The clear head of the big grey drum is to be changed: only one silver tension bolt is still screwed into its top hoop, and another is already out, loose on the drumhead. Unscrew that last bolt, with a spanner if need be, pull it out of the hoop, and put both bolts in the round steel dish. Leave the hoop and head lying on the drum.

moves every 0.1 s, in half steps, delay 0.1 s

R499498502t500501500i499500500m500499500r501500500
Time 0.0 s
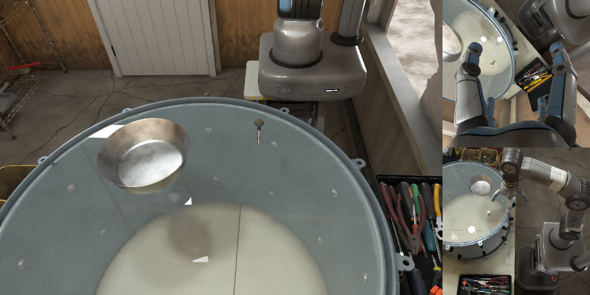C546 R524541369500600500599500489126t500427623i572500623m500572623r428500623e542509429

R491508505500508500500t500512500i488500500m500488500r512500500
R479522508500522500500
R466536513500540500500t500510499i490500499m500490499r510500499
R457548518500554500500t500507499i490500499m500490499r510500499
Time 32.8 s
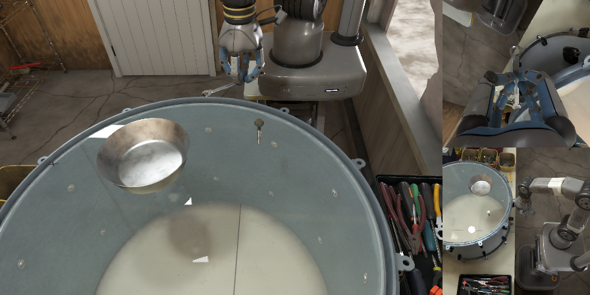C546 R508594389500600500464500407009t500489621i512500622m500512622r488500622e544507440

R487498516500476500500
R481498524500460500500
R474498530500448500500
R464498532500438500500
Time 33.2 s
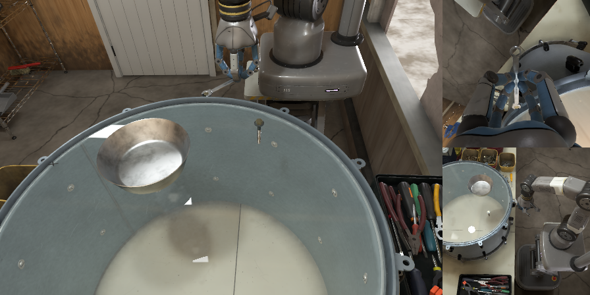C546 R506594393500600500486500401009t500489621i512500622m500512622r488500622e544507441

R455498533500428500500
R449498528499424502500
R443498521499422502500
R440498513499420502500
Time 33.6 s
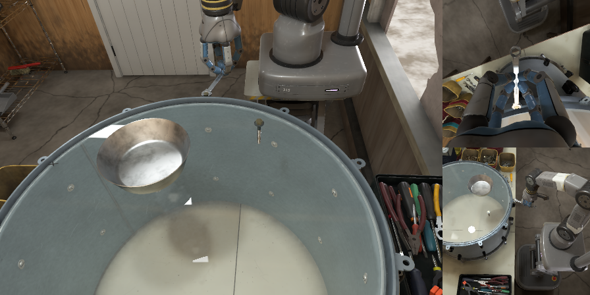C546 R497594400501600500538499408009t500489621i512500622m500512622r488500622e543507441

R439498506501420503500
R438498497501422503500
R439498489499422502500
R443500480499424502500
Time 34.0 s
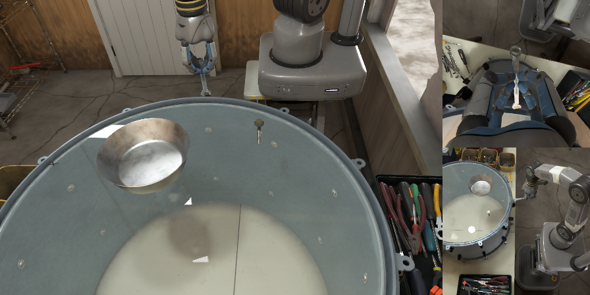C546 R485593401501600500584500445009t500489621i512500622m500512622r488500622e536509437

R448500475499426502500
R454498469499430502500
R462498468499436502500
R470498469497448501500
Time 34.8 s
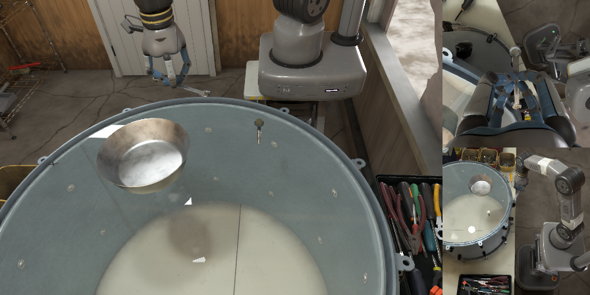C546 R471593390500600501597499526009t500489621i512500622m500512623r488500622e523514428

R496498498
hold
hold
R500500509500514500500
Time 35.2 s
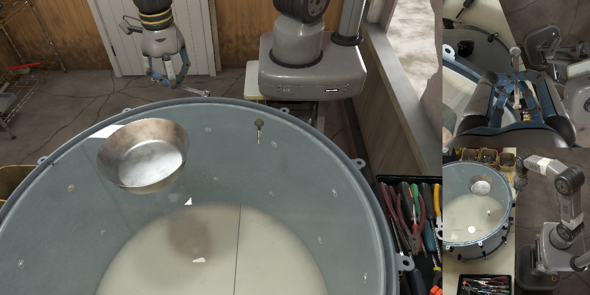C546 R471593390500600500596500528009t500489621i512500622m500512623r488500622e522514427

R504498517500526500500
R498498514498520499500
R490498509
R488498512500510500500
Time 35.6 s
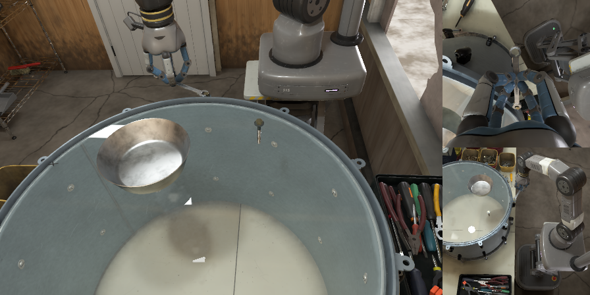C546 R470593392501600500599500517009t500489621i512500622m500512623r488500622e523513429

R494498519500520500500
R511498529500538500500
R530496537502554501500
R548496540502570501500
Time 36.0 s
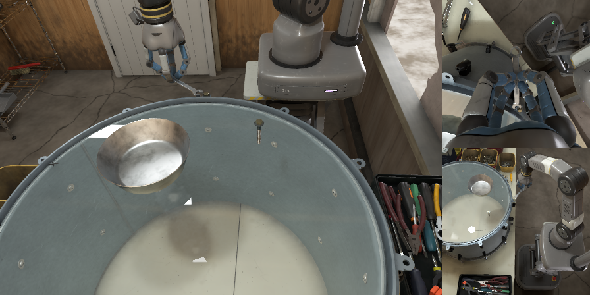C546 R471593397500600500600500495009t500489621i512500622m500512623r488500622e524513430

R560498537500582500500
R572498529500590500500
R577498518500592500500
R576498505501590498500
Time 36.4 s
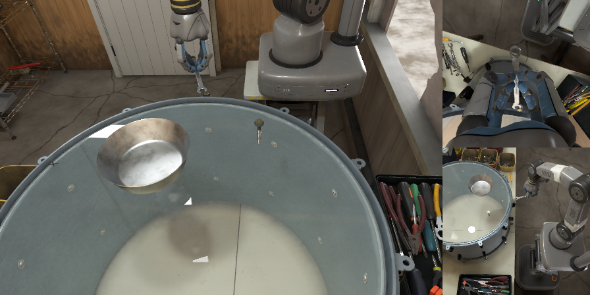C546 R485593404499600500577500437009t500489621i512500622m500512623r488500622e535509437

R574498491501586498500
R562498479499578497500
R550498471499568497500
R538498468501558498500
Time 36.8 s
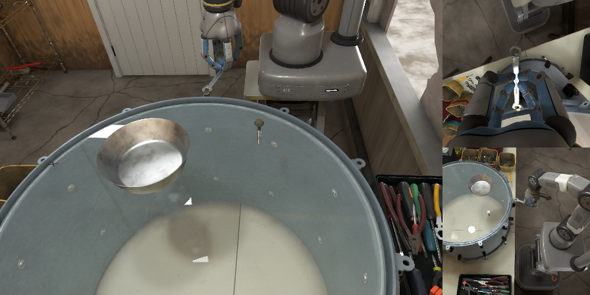C546 R500593401500600500526500403009t500489621i512500622m500512623r488500622e545507443

R526498470500550500500
R522500470498546499500
R519498471498544499500
R513498471498540499500
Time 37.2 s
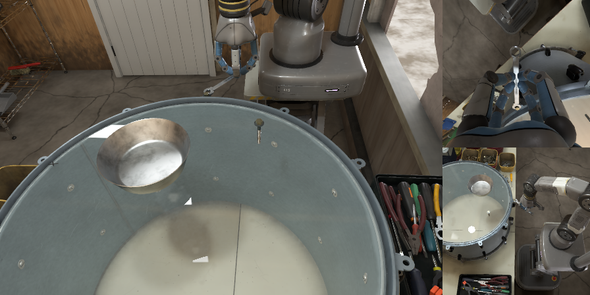C546 R507593395500600500488500401009t500489621i512500622m500512622r488500622e545507443

R509500475498532499500
R504500482498524499500
R501498487500516500500
R499498493
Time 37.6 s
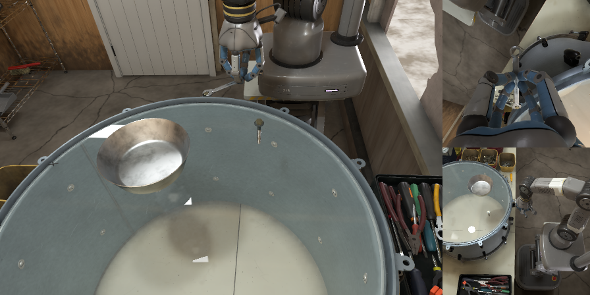C546 R508594390500600500466500406009t500489621i512500622m500512623r488500622e544507441

R494498498
R492498508498488499500
R487498514498474499500
R481498524500460500500
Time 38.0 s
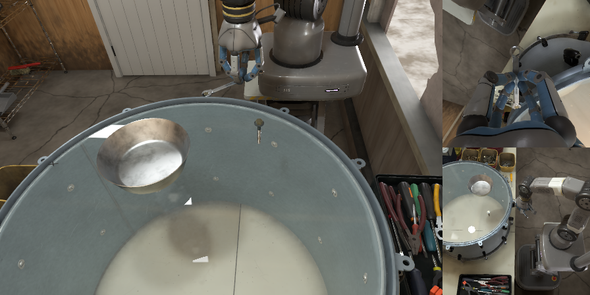C546 R508593390500600500470500405009t500489621i512500622m500512622r488500622e544507440

R474498530500448500500
R465498531500438500500
R456498531499430502500
R449498528499424502500
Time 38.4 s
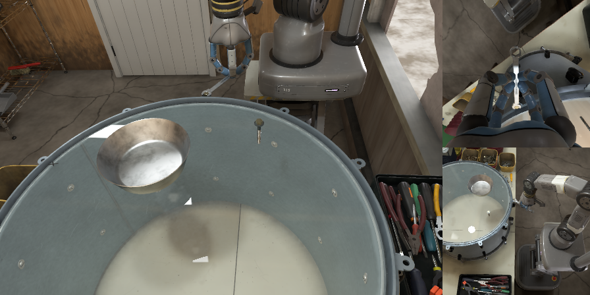C546 R502593397501600500510500401009t500489621i512500622m500512622r488500622e544507441

R443498521499422502500
R440498513499420502500
R439498504501420503500
R439498495501422503500
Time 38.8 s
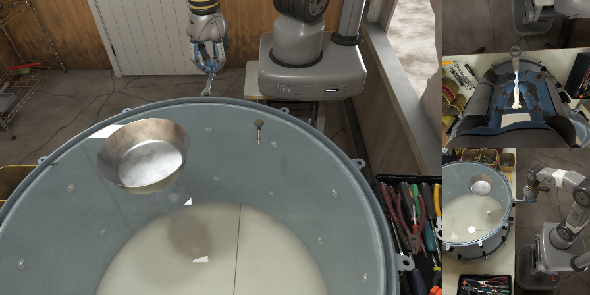C546 R491593401501600500564499423009t500489621i512500622m500512623r488500622e540508439

R440498487499422502500
R445500481499424502500
R450500474499428502500
R456498470499432502500
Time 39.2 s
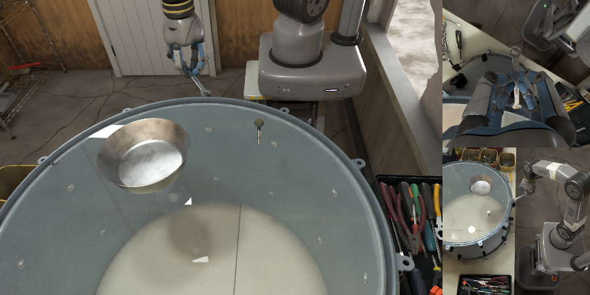C546 R479593399501600500596499471009t500489622i512500622m500512623r488500622e531510434

R462498468499436502500
R470498469499446502500
R479498473497458501500
R486500483497472501500
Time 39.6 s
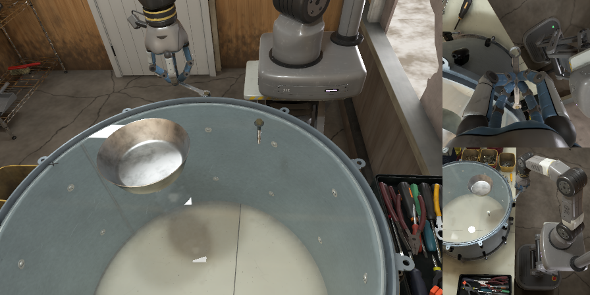C546 R472593392500600501599500517009t500489621i512500622m500512623r488500622e524513429

R491500490499486502500
R497498497500494500500
R498498499500500500500
hold
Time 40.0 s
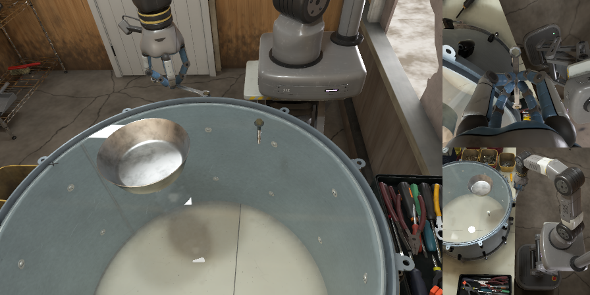C546 R470593390500600500596500528009t500489621i512500622m500512623r488500622e522514427

R500498500
R502498501500504500500
R505498509500514500500
R506498516500524500500
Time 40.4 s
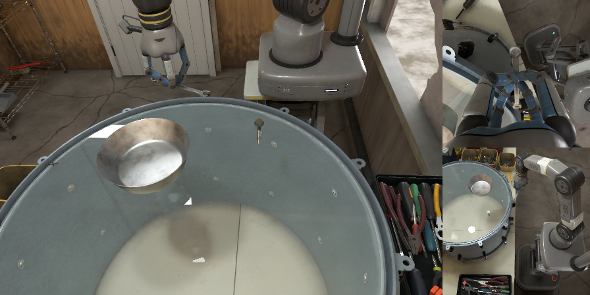C546 R470593390500600500597500526009t500489622i512500622m500512623r488500622e522514427

R499498513500518500500
R490496509
R482496507
R479492508
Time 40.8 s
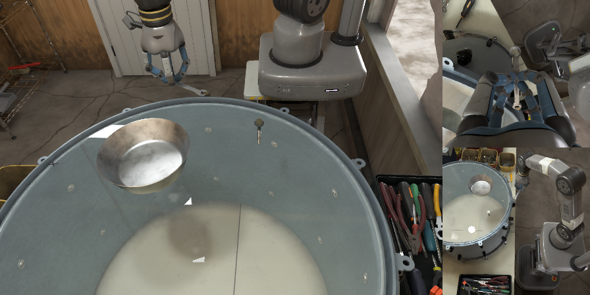C546 R470593393500600500599500516009t500489621i512500622m500512623r488500622e523514428

R484482511
R495474511
R515470511
R534468513499504502500
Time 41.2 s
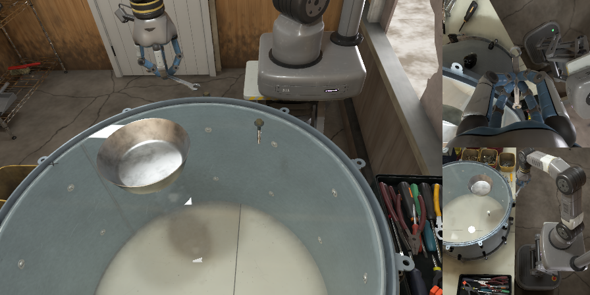C546 R467589394500600500599500516009t500489621i512500622m500512623r488500622e522514429

R556474511500516500500
R571482511500532500500
R579488508500552500500
R583490505501566498500
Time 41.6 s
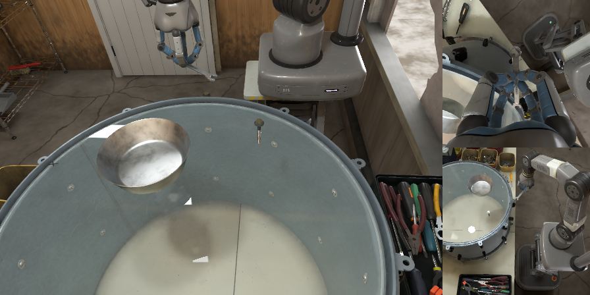C546 R480585397499600500600501498009t500489621i512500622m500512623r488500622e532510434

R583492504499572497500
R583494499498574499500
R582496492501574498500
R582496488501576498500
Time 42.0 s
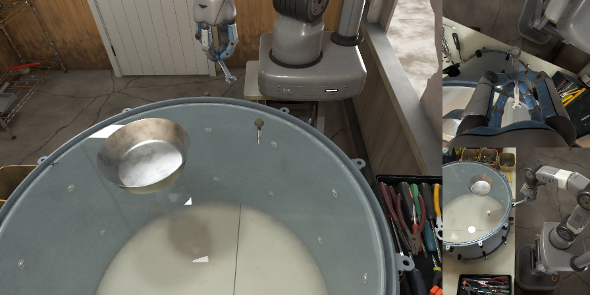C546 R499583397499600500584501446009t500489621i512500622m500512623r488500622e544507442

R582498483499574497500
R580498480499574497500
R579498478501574498500
R577498473499574497500
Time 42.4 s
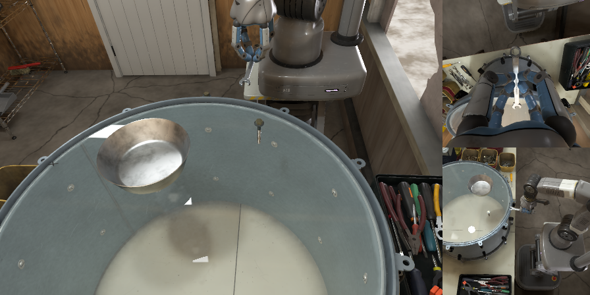C546 R517583393499600500542501409009t500489621i512500622m500512623r488500622e550507449

R575498467499574497500
R575498463499574497500
R573498458499576497500
R572500455499576497500
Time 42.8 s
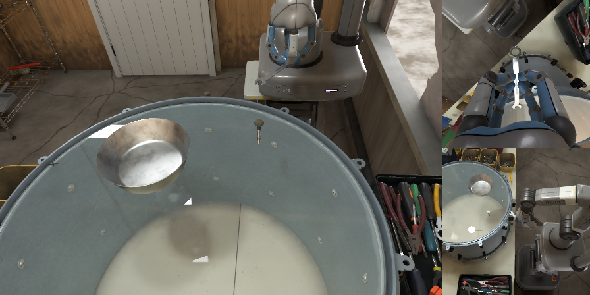C546 R534583386499600500487500401009t500489621i512500622m500512623r488500622e549507450

R570502454498574499500
R566510454498574499500
R560528458499574497500
R548548464499572497500
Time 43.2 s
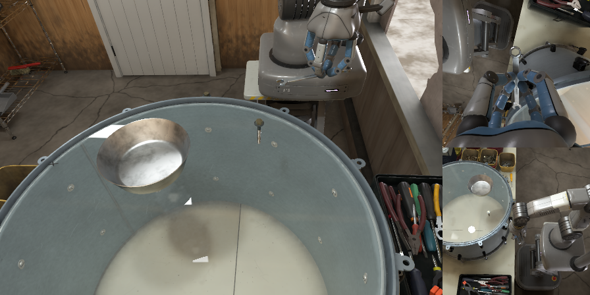C546 R549585376499600500435499424009t500489621i512500622m500512623r488500622e547507442

R531566479499558497500
R516576489498542499500
R503580497498522499500
R500582500
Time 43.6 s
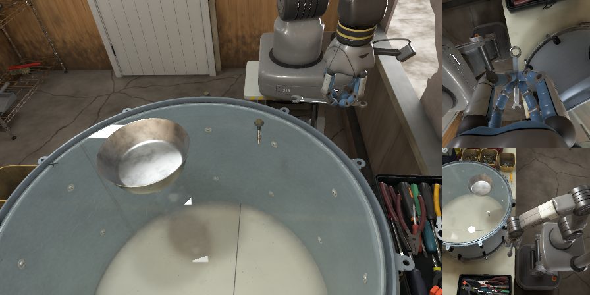C546 R555601372500600500411500454009t500489621i512500622m500512623r488500622e548508431

R499582502
R499580502500500500500
R499580502
R498580504
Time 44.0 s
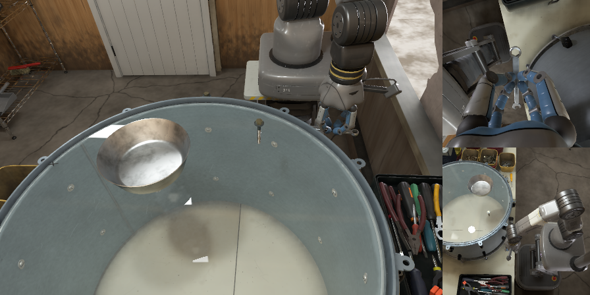C546 R555619372500600500411500455009t500489621i512500622m500512623r488500622e550512420

R497580503
R497580501
R499580502
R499580502
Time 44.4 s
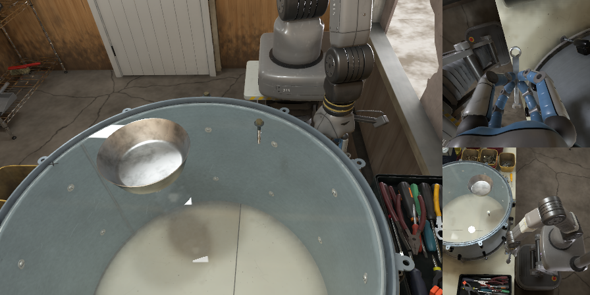C546 R555638372500600501411500455009t500489621i512500622m500512623r488500622e551519405

R497580501
R496580500
R494580499
R491578496
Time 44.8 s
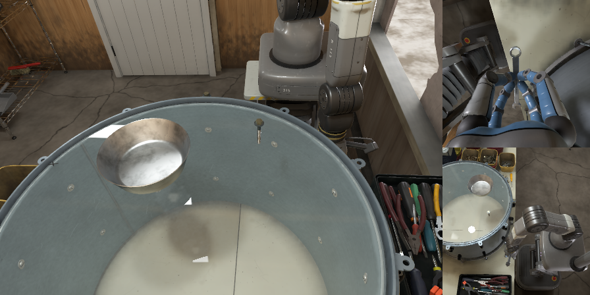C546 R555657371500600501411500455009t500489621i512500622m500512623r488500622e552532392

R488574493
R484570491
R485560494
R489550495
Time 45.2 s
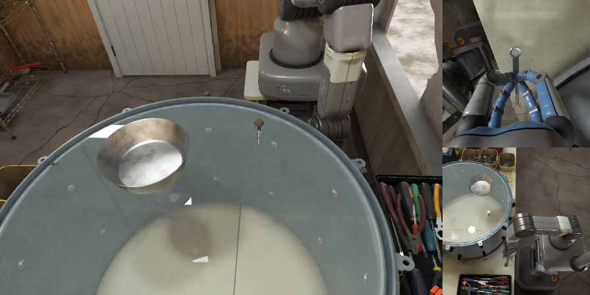C546 R552674369500600501411500455009t500489621i512500622m500512623r488500622e551548382

R493540497
R496530498
R497516501
R499506502
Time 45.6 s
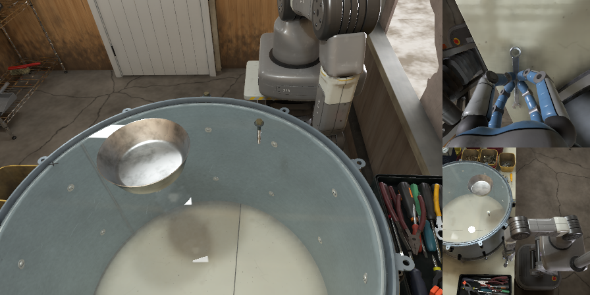C546 R551682368500600500411500455009t500489621i512500622m500512623r488500622e550557378

R499502502
hold
hold
hold
Rt500509494i484500490m500484489r516500489
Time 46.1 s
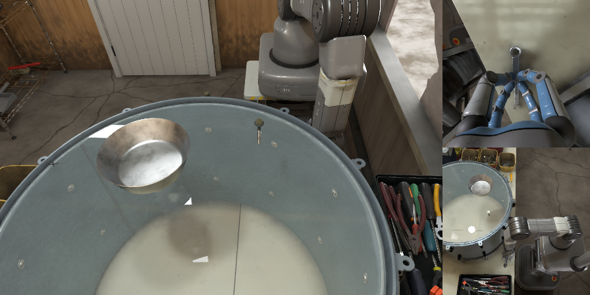C546 R551683368500600500411500455009t500489621i512500622m500512622r488500622e550558378

Rt500499499i497500497m500496497r504500497
Rt500493502i506500501m500505501r495500501
Rt500491502i507500501m500507501r493500501
Ri508500502m500508501r493500501
Rt500497501i504500502m500504501r496500501
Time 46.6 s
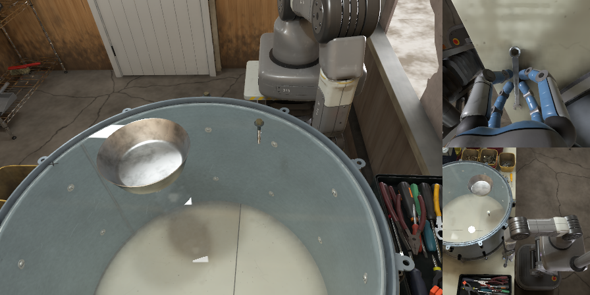C546 R551683368500600500411500455021t500482623i516500622m500516623r484500623e550558378

Ri501500500
hold
R499494502
R499490502
R498482504
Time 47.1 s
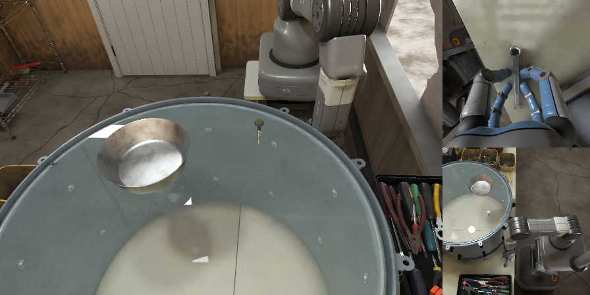C546 R551682368500600500411500455025t500481624i518500623m500519623r481500623e550558378

R500472504
R504456506
R507440509
R511424514
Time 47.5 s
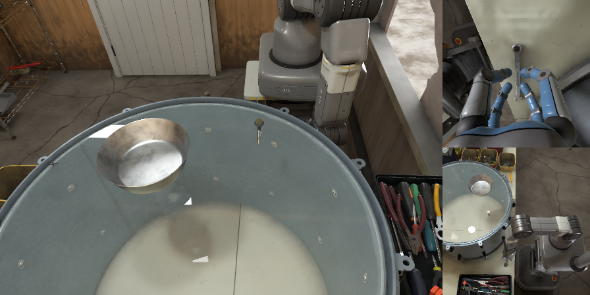C546 R552675369500600500411500455025t500481624i518500623m500519623r481500623e551552380

R515410515500502500500
R512394512500514500500
R507382509501530498500
R502378505501548498500
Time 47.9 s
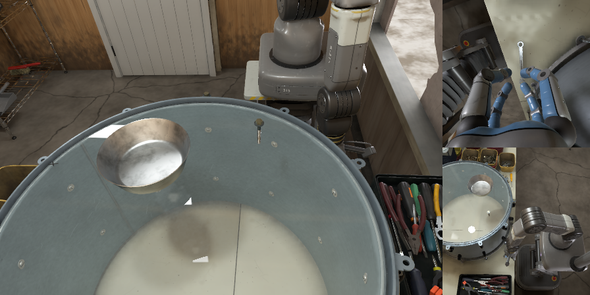C546 R555654371500600499408500462025t500481624i518500623m500519623r481500623e552534390

R499378502502560501500
R499378502502566501500
R499378502500568500500
R498378499501568498500
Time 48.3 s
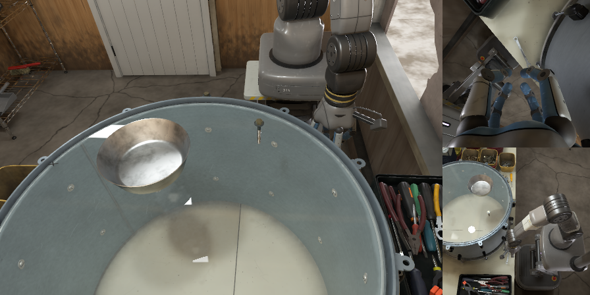C546 R555627372500600499400500506025t500481624i518500623m500519623r481500623e551517410

R498378499503566499500
R497376501502566501500
R491378505502568501500
R467392516500568500500
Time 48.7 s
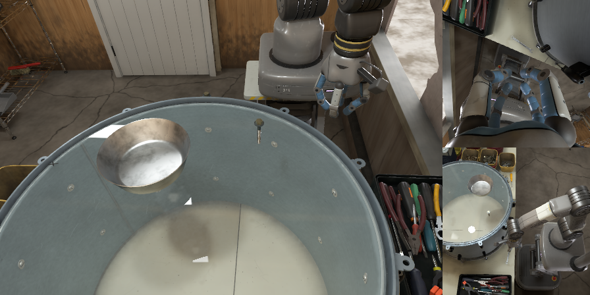C546 R555600372500600499415500553025t500481624i518500623m500519623r481500623e549509429

R440412528500568500500
R413444541503568499500
R394476548503568499500
R386492546502568501500
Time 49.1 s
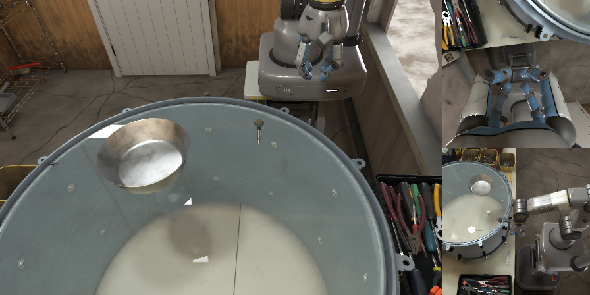C546 R541585379501600500453501588025t500481624i518500623m500519623r481500623e547507443

R382498536501566503500
R376498518501566503500
R377500501501568503500
R383502488502568501500
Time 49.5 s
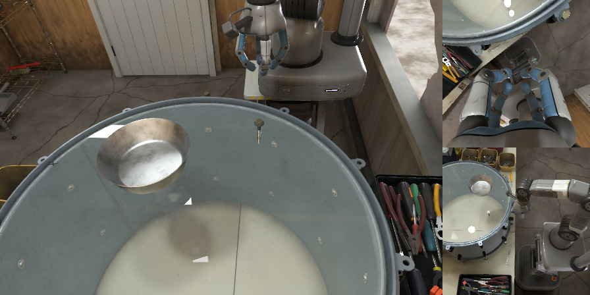C546 R515584385501600500501500600025t500481624i518500623m500519623r481500623e546507443

R394502482501564503500
R411506483501552503500
R429510487499538502500
R451514492499522502500
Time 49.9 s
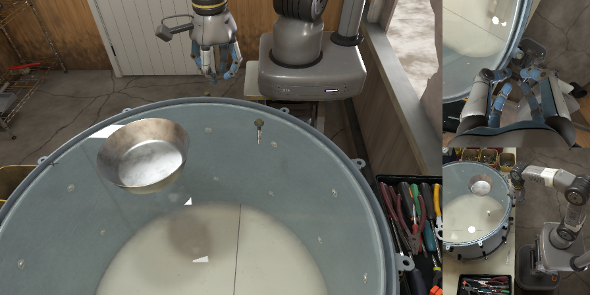C546 R495585381501600500543499590025t500481624i518500623m500519623r481500623e537509432

R474514495
R487510499
R493506501
hold
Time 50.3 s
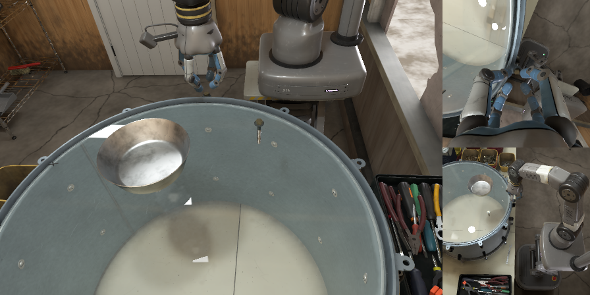C546 R489588380500600500548500588025t500481624i518500623m500519623r481500623e532511428

hold
hold
Rt500511499i491500500m500491500r509500500
hold
Ri491500500m500491499r509500499
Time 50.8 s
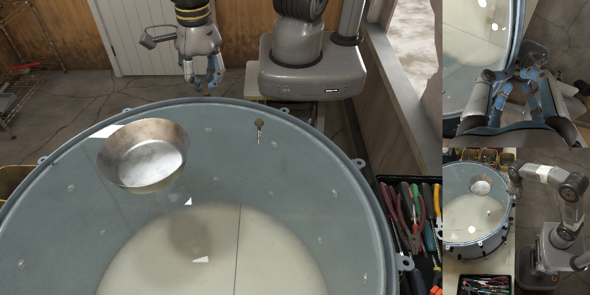C546 R489589380500600500548500588016t500486623i515500623m500516624r484500624e532511428

Rt500503500i495500500r506500499
hold
hold
Rm500499500r501500500
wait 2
R499506502
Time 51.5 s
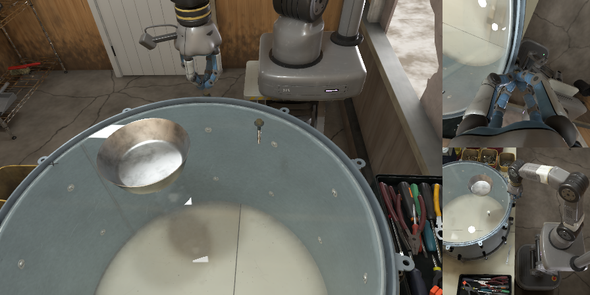C546 R489589380500600500548500588004t500491623i509500623m500509623r491500624e532511428

R501516503
R501520503
R499520502
R501518503
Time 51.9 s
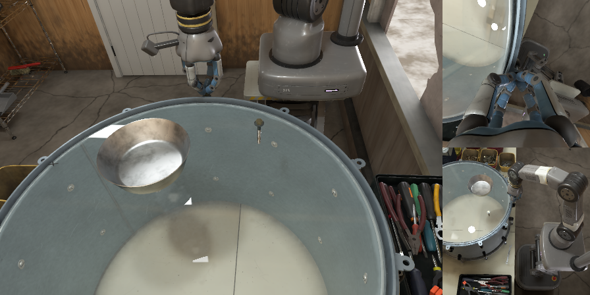C546 R489592380500600500548500588004t500491623i509500623m500509623r491500624e532511428

R499512502500492500500
R500508500500454500500
R500508500500412500500i498500499m500499501r502500499
R499508502500394500500t500501500m500499502
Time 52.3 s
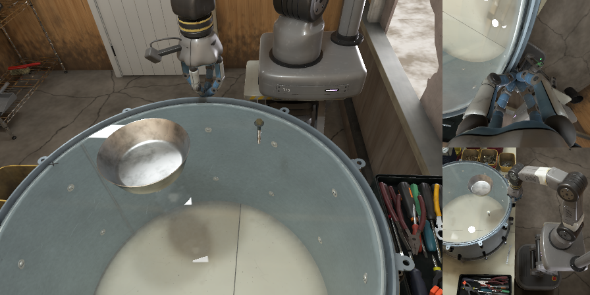C546 R489594380500600500526500597004t500491623i509500623m500508622r491500623e531511427

R497508501500390500500i497500499
R498508499500390500500t500502499m500500502r503500499
R498508499501390498500m500502502
R498508499501388498500
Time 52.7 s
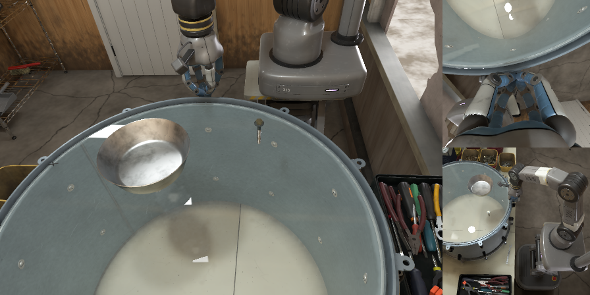C546 R489594380499600500447500585002t500491623i509500624m500507623r491500623e531511427

R498508499500390500500
R498508499500390500500
R498508499500388500500
R497508501500388500500t500499500i500500499m500499498r501500500
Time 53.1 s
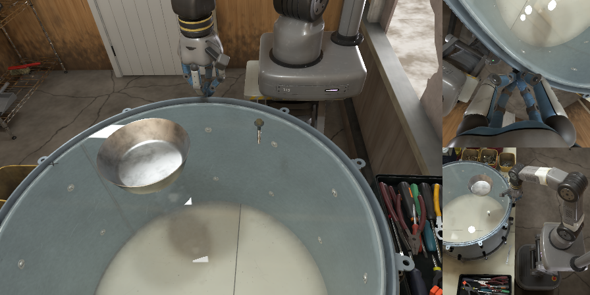C546 R489594380500600500401500517005t500492623i508500623m500510625r491500623e531511427

R497508501501390498500t500499500i501500500m500501498
R498506499503390499500t500501500m500502498
R498506499500390500500m500500497
R498506499500388500500t500502500i498500500m500498499r502500500
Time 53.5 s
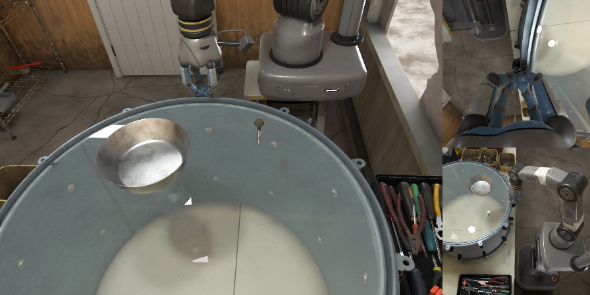C546 R489594380500600500421500439006t500491623i509500623m500511623r491500623e531511427

R498506499500390500500t500502500
R498506499500390500500
R498506499500388500500t500500499i499500500m500499502r500500499
R498506499502388501500i498500499
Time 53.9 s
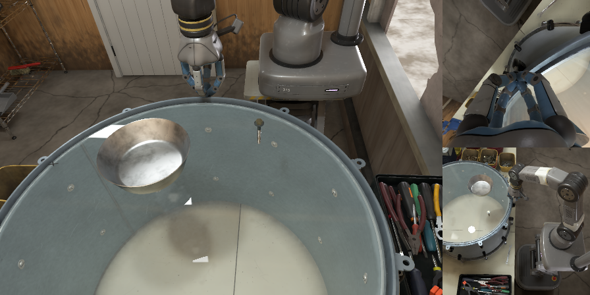C546 R489594380500600499492499400004t500491624i509500624m500509622r492500623e531511427

R498508499502390501500t500501498i497500498m500498501
R498506499501390498500i496500498m500498501
R497506501501390498500t500503499i495500498r501500501
R497506501500388500500i494500498m500496498
